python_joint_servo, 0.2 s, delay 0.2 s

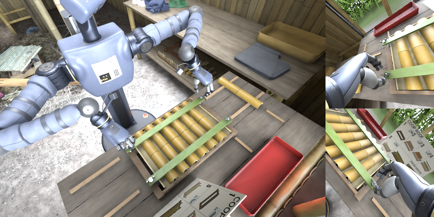R joints 91 47 -88 131 59 -74 64, 449 -91 899, 0 0 -100, 91 41 0, 32, tips 15 23 124, 24 71 125, 6 70 125, -10 40 66, -21 40 60. L joints -12 98 12 138 58 -76 80, 416 359 899, 0 0 -100, -91 -41 0, 31, tips 15 -24 125, 24 -70 125, 6 -70 125, -10 -40 67, -22 -39 60. Torso joints 580. Base. Camera 840 -104 1552, -55 29 -79, 54 84 -7
right.servo_j([1.582, 0.827, -1.530, 2.295, 1.036, -1.291, 1.122])
right.gripper.move(0.032)
right.move_thumb(0.015, 0.023, 0.124)
right.move_index(0.024, 0.071, 0.125)
right.move_middle(0.006, 0.070, 0.125)
right.move_ring(-0.010, 0.040, 0.066)
right.move_little(-0.021, 0.040, 0.060)
left.servo_j([-0.213, 1.703, 0.214, 2.411, 1.016, -1.324, 1.400])
left.gripper.move(0.031)
left.move_thumb(0.015, -0.024, 0.125)
left.move_index(0.024, -0.070, 0.125)
left.move_middle(0.006, -0.070, 0.125)
left.move_ring(-0.010, -0.040, 0.067)
left.move_little(-0.022, -0.039, 0.060)
torso.move(0.580)
base.move(0.000, 0.000, 0.000)

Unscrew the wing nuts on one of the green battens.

right.servo_j([1.535, 0.841, -1.591, 2.290, 0.952, -1.226, 1.114])
right.gripper.move(0.009)
right.move_thumb(0.016, 0.043, 0.119)
right.move_index(0.022, 0.061, 0.123)
right.move_middle(0.006, 0.061, 0.122)
right.move_ring(-0.010, 0.040, 0.064)
right.move_little(-0.021, 0.040, 0.057)
left.servo_j([-0.307, 1.705, 0.181, 2.414, 0.906, -1.259, 1.455])
left.gripper.move(0.024)
left.move_thumb(0.015, -0.026, 0.124)
left.move_index(0.024, -0.067, 0.125)
left.move_middle(0.006, -0.068, 0.126)
left.move_ring(-0.010, -0.040, 0.066)
left.move_little(-0.021, -0.039, 0.059)
torso.move(0.581)
